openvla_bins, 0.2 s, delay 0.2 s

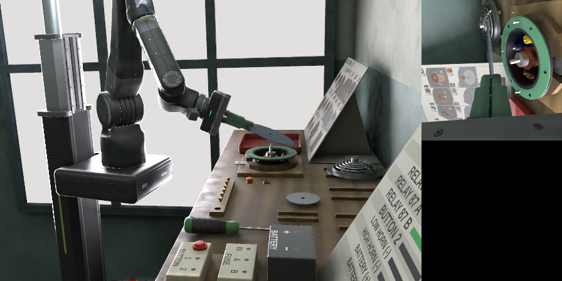R 102 -40 1272, 93 37 -6, -34 90 27, 1. Base. Camera 378, -4 -97 -23

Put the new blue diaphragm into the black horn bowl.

128 142 131 124 135 102 0 128 128 128
